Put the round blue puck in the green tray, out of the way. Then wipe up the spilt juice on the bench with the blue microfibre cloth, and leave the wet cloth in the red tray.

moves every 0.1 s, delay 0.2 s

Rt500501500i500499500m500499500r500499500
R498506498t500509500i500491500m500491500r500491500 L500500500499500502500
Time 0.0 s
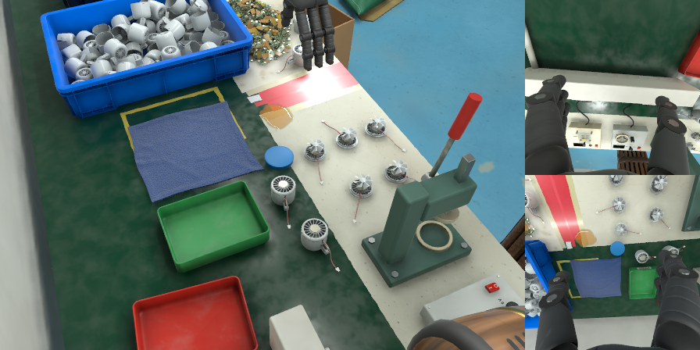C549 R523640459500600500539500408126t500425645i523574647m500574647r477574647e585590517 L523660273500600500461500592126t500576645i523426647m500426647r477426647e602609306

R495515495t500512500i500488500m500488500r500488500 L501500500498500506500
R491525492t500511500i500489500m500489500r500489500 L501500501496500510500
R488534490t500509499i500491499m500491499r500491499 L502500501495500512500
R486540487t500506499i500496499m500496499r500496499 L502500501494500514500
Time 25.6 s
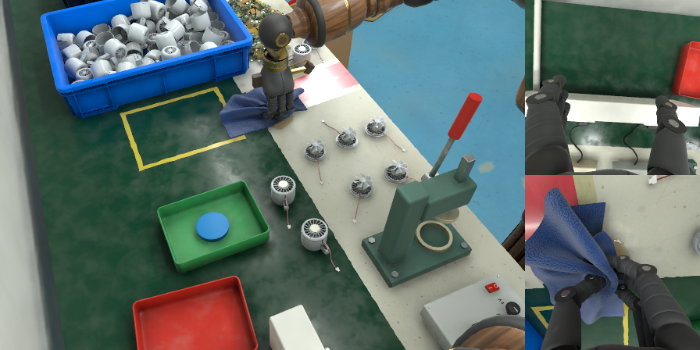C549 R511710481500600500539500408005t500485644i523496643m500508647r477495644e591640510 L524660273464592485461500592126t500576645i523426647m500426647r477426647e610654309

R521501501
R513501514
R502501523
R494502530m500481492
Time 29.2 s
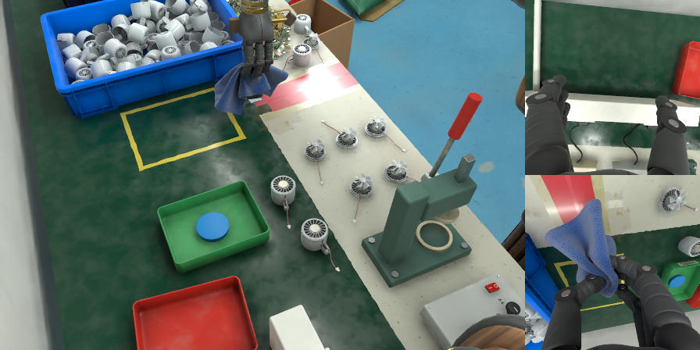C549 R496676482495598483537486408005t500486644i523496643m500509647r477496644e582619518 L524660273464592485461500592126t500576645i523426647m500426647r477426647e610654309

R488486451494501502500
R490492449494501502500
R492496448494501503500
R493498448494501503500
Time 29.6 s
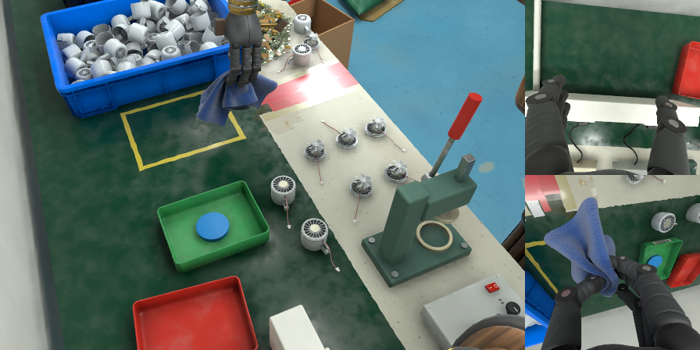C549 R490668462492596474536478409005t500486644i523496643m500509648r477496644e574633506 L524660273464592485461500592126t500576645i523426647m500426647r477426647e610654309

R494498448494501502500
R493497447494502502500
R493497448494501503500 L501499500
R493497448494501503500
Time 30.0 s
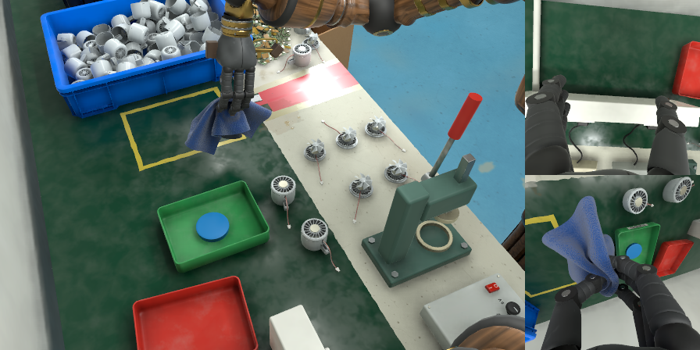C549 R487667441489593466536472411005t500486644i523496643m500509648r477496645e568645489 L524660273464592485461500592126t500576645i523426647m500426647r477426647e610654309

R492498446494501502500
R492498446494501502500
R493497447494501503500
R494497449494501503500
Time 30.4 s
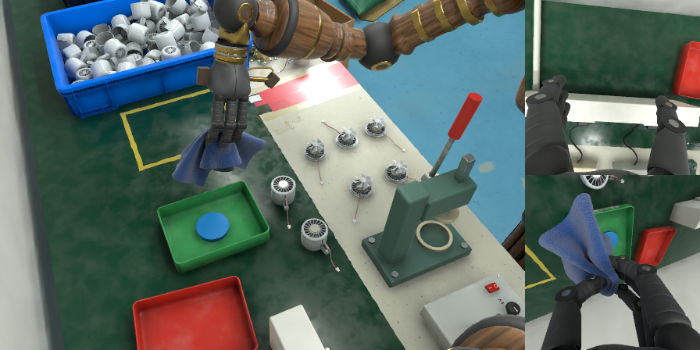C549 R483666414485589457535464413005t500486644i523496643m500509648r477496645e564653469 L524660273464592485461500592126t500576645i523426647m500426647r477426647e610654309

R494497449494501502500t500525486
R494498449494501502500
R493498448494502503500
R493498448494502503500
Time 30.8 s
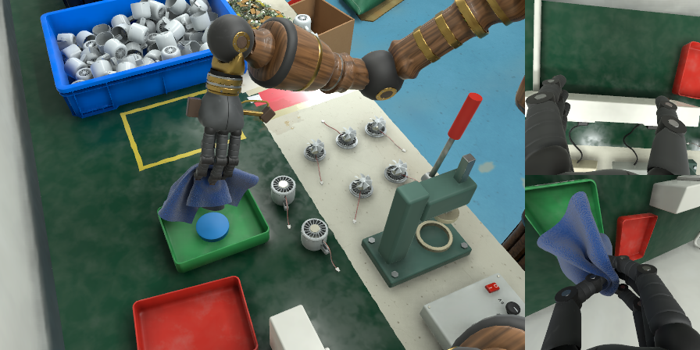C549 R480665391481584449535458417005t500486644i523496643m500509648r477496645e562656449 L524660273464592485461500592126t500576645i523426647m500426647r477426647e610654309

R493496448494501503500
R494497448494501502500
R494497448493501502500
R493498449494501503500
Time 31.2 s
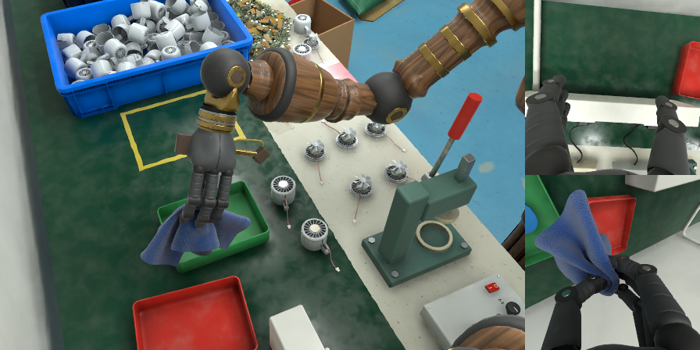C549 R477664370478579443535452419005t500487644i523496643m500509648r477496645e562655431 L524660273464592485461500592126t500576645i523426647m500426647r477426647e610654309

R493500452494501503500
R495507461495501502500
R497515473496501502500
R498520486497501501500
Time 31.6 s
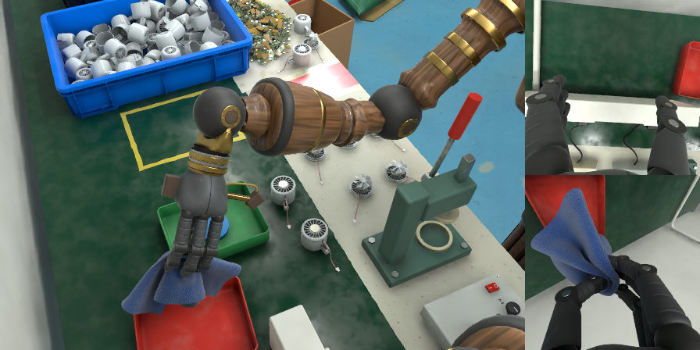C549 R473664345475572436536446424005t500487643i523496643m500510648r477496645e562651416 L524660273464592485461500592126t500576645i523426647m500426647r477426647e610654309

R499522495498501501500
R500514499
hold
hold
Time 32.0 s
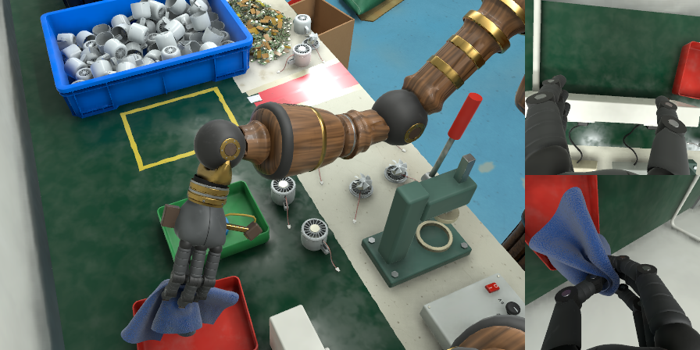C549 R472672339473570434536444426005t500487643i523496643m500510648r477496645e564651412 L524660273464592485461500592126t500576645i523426647m500426647r477426647e610654309

R501498501 L501499500
L499499501
hold
R500500501
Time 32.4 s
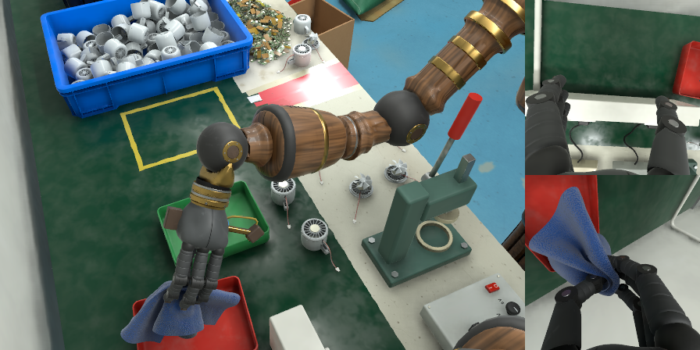C549 R473673339473570434536443426005t500487643i523496643m500510648r477496645e564651412 L524660273464592485461500592126t500576645i523426647m500426647r477426647e611654309

hold
hold
R501506500
R501515499
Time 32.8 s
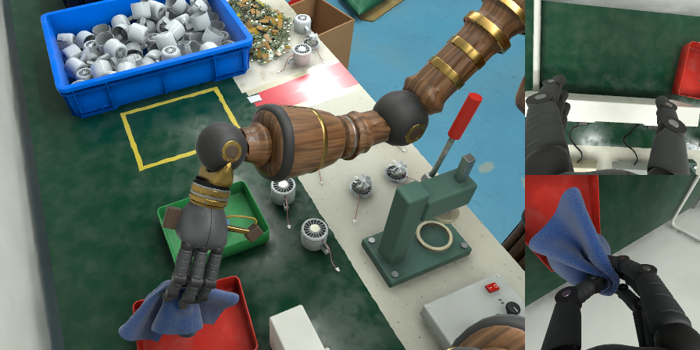C549 R472673339473570434536443426005t500487643i523496643m500510648r477496645e564651413 L524660273464592485461500592126t500576645i523426647m500426647r477426647e610654309

R501523499
R500528500
R500530501
R500530501 L500500500
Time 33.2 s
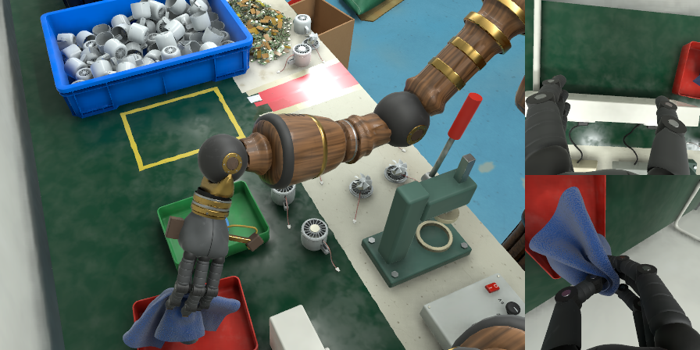C549 R472681339473570434536443426005t500487643i523496643m500510648r477496645e565652413 L524660273464592485461500592126t500576645i523426647m500426647r477426647e610654309

R501527500
R501522500
R501513500
R500505501
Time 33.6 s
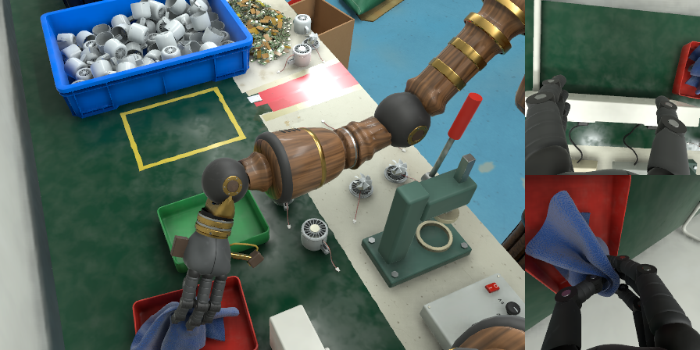C549 R472694339473570434536443426005t500487643i523496643m500510648r477496645e566653414 L524660273464592485461500592126t500576645i523426647m500426647r477426647e610654309

hold
hold
hold
Rt500522488i500496498m500481491r500491495
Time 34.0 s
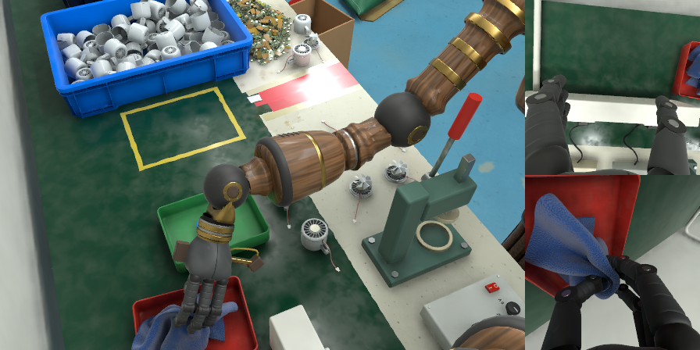C549 R472696339473570434536443426005t500487643i523496643m500510648r477496645e566654414 L524660273464592485461500592126t500576645i523426647m500426647r477426647e610654309

Rt500508495i500510502m500496496r500507500
R501499500t500487501i500528504m500515499r500523502
Rt500476502i500533504m500525499r500535502
R501499501t500472502i500530502m500525498r500533501
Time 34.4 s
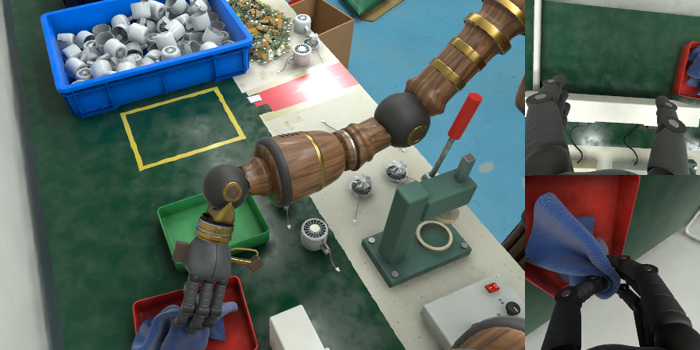C549 R472696339473570434536443426005t500487643i523497643m500510648r477498645e566654414 L524660273464592485461500592126t500576645i523426647m500426647r477426647e610654309

Rt500479501i500522500m500517499
Rt500491500i500511500m500507499r500511499
Rt500498500i500505500 L500500499
R500495499r500502500
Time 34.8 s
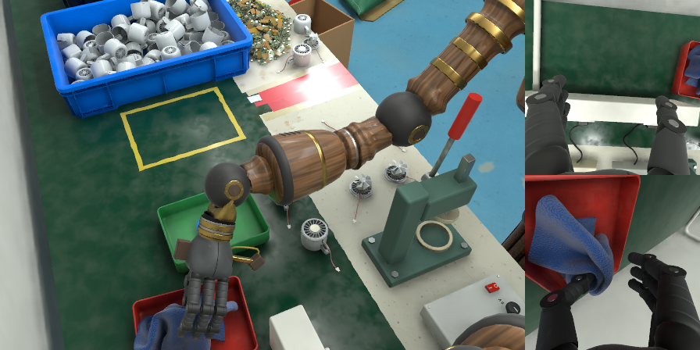C549 R472696340473570434536443426055t500463645i523533647m500536646r477533647e566654414 L524660274464592485462500592126t500576645i523426647m500426647r477426647e610654309

R502484503
R504473508
R506461512
R508453515
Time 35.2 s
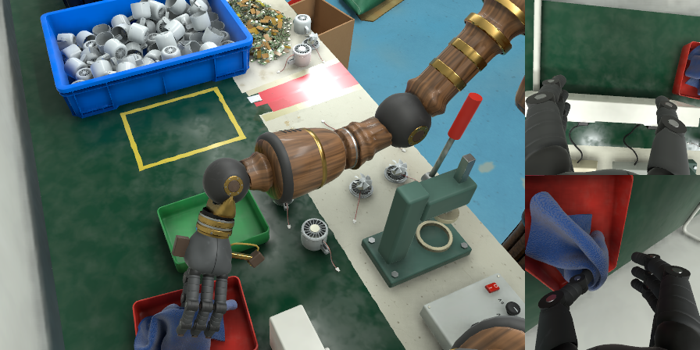C549 R473692340473570434536444426056t500462645i523536647m500536646r477536646e566654414 L524660273464592485461500592126t500576645i523426647m500426647r477426647e610654309

R510450517
R511456516
R509466512
R506478507
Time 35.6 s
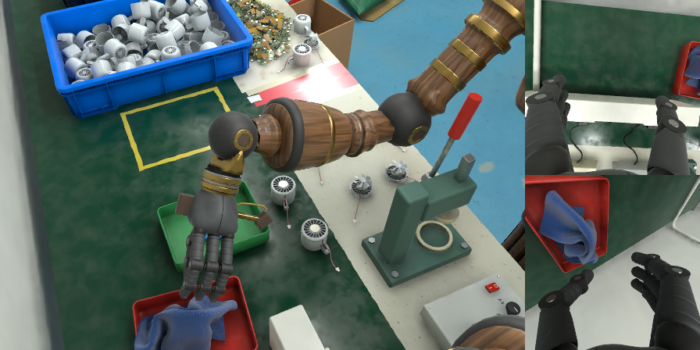C549 R476671347472570434536444426056t500462645i523536647m500536646r477536646e568657417 L524660273464592485461500592126t500576645i523426647m500426647r477426647e610654309

R502489503
hold
hold
hold
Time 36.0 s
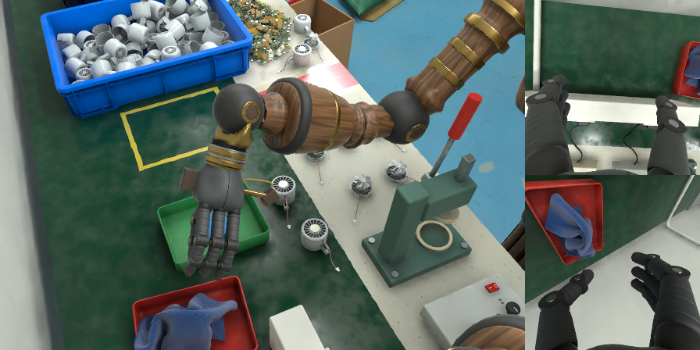C549 R479664350473570434536444426056t500462645i523536647m500536646r477536646e567657419 L524660273464592485461500592126t500576645i523426647m500426647r477426647e610654309

hold
hold
hold
hold
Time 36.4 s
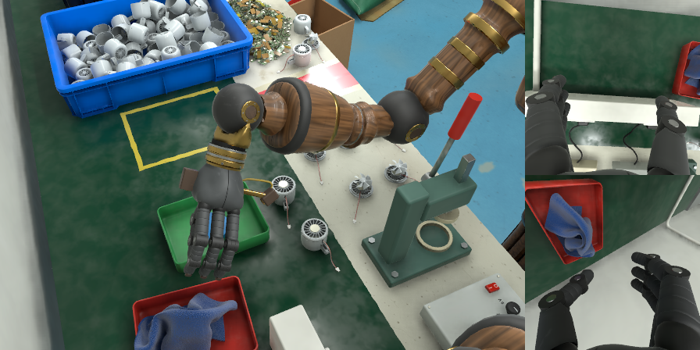C549 R479664350473570434536443426056t500462645i523536647m500536646r477536646e567657419 L524660273464592485461500592126t500576645i523426647m500426647r477426647e610654309

hold
hold
hold
hold
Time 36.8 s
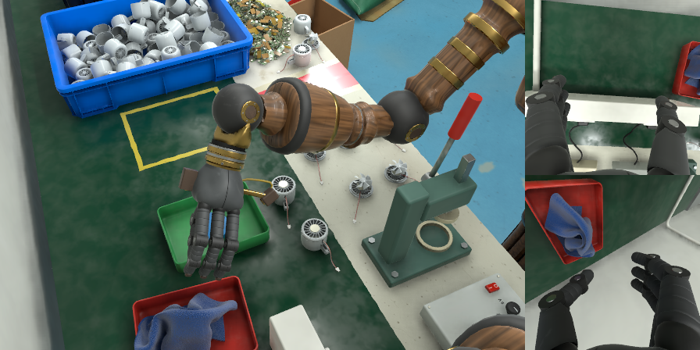C549 R478664350473570434536443426056t500462645i523536647m500536646r477536646e567657419 L524660273464592485461500592126t500576645i523426647m500426647r477426647e610654309

hold
hold
hold
hold
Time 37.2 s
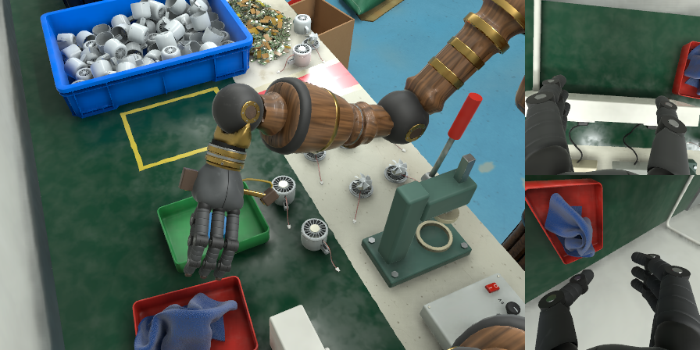C549 R478664350473570434536443426056t500462645i523536647m500536646r477536646e567657419 L524660273464592485461500592126t500576645i523426647m500426647r477426647e610654309

hold
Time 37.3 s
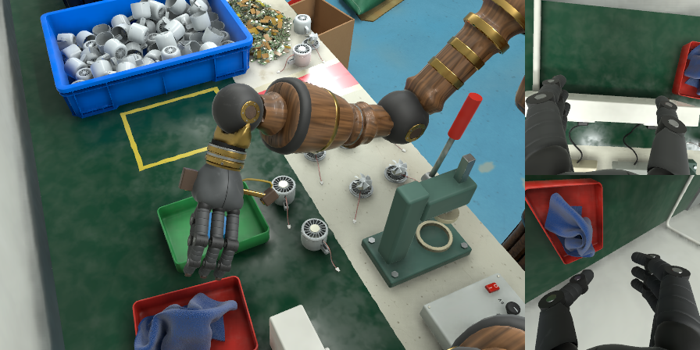C549 R478664350473570434536443426056t500462645i523536647m500536646r477536646e567657419 L524660273464592485461500592126t500576645i523426647m500426647r477426647e610654309

L501499500
R501499500
R500500501 L498500501
hold
hold
hold
hold
L502500499
hold
hold
L500499500
hold
hold
hold
hold
hold
hold
hold
hold
hold
hold
hold
hold
R501499500
hold
hold
L500500499
hold
hold
hold
R500499502
hold
L500500501
R501500500
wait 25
R500499500 L500499500
R499500501 L499500501
L499500501
hold
hold
R501499500
R501499499
hold
hold
hold
hold
hold
R500500500
hold
hold
hold
hold
hold
hold
hold
hold
hold
L501499500
hold
R500500499
R500500499
hold
hold
hold
L500499502
hold
hold
hold
hold
hold
L500500500
hold
hold
hold
hold
hold
hold
hold
hold
hold
hold
hold
hold
hold
hold
hold
hold
hold
hold
R501499500
L501499500
L500500500
R499500501 L499500501
hold
hold
hold
hold
hold
hold
R501499499
hold
hold
hold
hold
hold
hold
hold
hold
hold
hold
hold
hold
hold
L501499500
hold
hold
hold
hold
hold
hold
hold
R500500500 L500500500
done
